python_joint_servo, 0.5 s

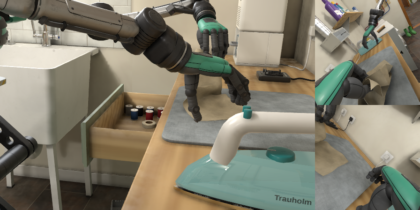R joints 102 40 -106 95 -132 30 -126, 633 -49 261, 29 17 -94, 82 47 34, 73, tips 15 3 125, 21 91 126, 4 91 125, -12 91 122, -27 92 108. L joints 66 41 -31 59 100 -87 -69, 609 276 290, 10 -27 -96, -26 92 -29, 0, tips 16 -41 125, 22 -53 126, 3 -50 127, -12 -47 122, -28 -49 109. Torso joints 243. Camera 607 -720 471, -13 94 -31, 99 15 3
right.servo_j([1.776, 0.695, -1.851, 1.660, -2.304, 0.526, -2.193])
right.gripper.move(0.073)
right.move_thumb(0.015, 0.003, 0.125)
right.move_index(0.021, 0.091, 0.126)
right.move_middle(0.004, 0.091, 0.125)
right.move_ring(-0.012, 0.091, 0.122)
right.move_little(-0.027, 0.092, 0.108)
left.servo_j([1.151, 0.720, -0.537, 1.023, 1.754, -1.512, -1.206])
left.gripper.move(0.000)
left.move_thumb(0.016, -0.041, 0.125)
left.move_index(0.022, -0.053, 0.126)
left.move_middle(0.003, -0.050, 0.127)
left.move_ring(-0.012, -0.047, 0.122)
left.move_little(-0.028, -0.049, 0.109)
torso.move(0.243)

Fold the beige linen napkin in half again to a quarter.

right.servo_j([1.775, 0.695, -1.851, 1.660, -2.304, 0.526, -2.193])
right.move_ring(-0.012, 0.092, 0.122)
right.move_little(-0.028, 0.093, 0.108)
left.servo_j([1.022, 0.798, -0.428, 0.926, 1.956, -1.554, -1.402])
left.move_thumb(0.021, -0.083, 0.099)
left.move_index(0.019, -0.028, 0.113)
left.move_middle(0.005, -0.035, 0.118)
left.move_little(-0.028, -0.050, 0.109)
